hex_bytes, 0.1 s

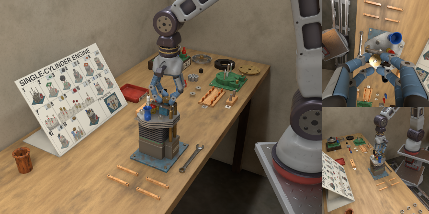R 22 530 937, -1 100 -1, -95 -1 31, 20, tips 19 -17 146, 18 19 146, -18 10 143, -18 -10 143. Base. Camera 761, 0 52 86, 100 0 0

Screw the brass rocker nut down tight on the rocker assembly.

800800800800800800F478007EB8088008148068007EB7FB8008167FB8007FF7FD
